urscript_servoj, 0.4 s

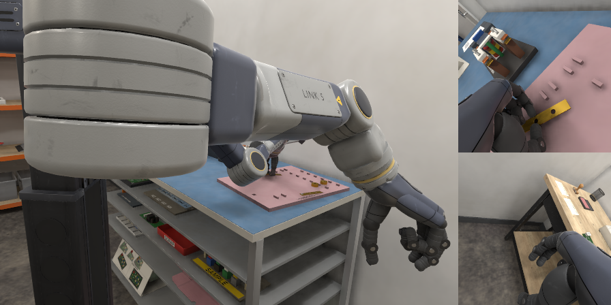R joints 65 97 -94 113 64 -60 58, 493 -241 175, 1 0 -100, 100 0 1, 49, tips 15 14 125, 24 79 126, 6 78 125, -10 40 66, -21 40 60. L joints 7 46 57 72 -66 -75 52, 395 593 14, 0 0 -100, 36 -93 0, 3, tips 17 -33 106, 19 -60 107, 7 -43 69, -10 -41 62, -21 -40 56. Torso joints 619. Base. Camera 251 -658 428, -2 97 -25, 100 3 4
servoj([1.1306, 1.6982, -1.6466, 1.9695, 1.1131, -1.0476, 1.0077]) # right
rq_move(125) # right
set_thumb([0.015, 0.014, 0.125]) # right
set_index([0.024, 0.079, 0.126]) # right
set_middle([0.006, 0.078, 0.125]) # right
set_ring([-0.010, 0.040, 0.066]) # right
set_little([-0.021, 0.040, 0.060]) # right
servoj([0.1218, 0.7942, 0.9986, 1.2532, -1.1517, -1.3052, 0.9101]) # left
rq_move(247) # left
set_thumb([0.017, -0.033, 0.106]) # left
set_index([0.019, -0.060, 0.107]) # left
set_middle([0.007, -0.043, 0.069]) # left
set_ring([-0.010, -0.041, 0.062]) # left
set_little([-0.021, -0.040, 0.056]) # left
set_torso([0.619])
set_base([0.000, 0.000, 0.0000])

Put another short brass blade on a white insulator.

servoj([1.1311, 1.6989, -1.6460, 1.9712, 1.1128, -1.0483, 1.0089]) # right
rq_move(124) # right
set_thumb([0.015, 0.014, 0.124]) # right
set_little([-0.022, 0.040, 0.059]) # right
servoj([0.1513, 0.8578, 0.9611, 1.4485, -1.0079, -1.3506, 0.4853]) # left
rq_move(255) # left
set_thumb([0.018, -0.038, 0.104]) # left
set_index([0.019, -0.055, 0.105]) # left
set_middle([0.007, -0.044, 0.068]) # left
set_ring([-0.010, -0.041, 0.061]) # left
set_little([-0.021, -0.040, 0.055]) # left
set_base([0.000, 0.000, 0.0003])
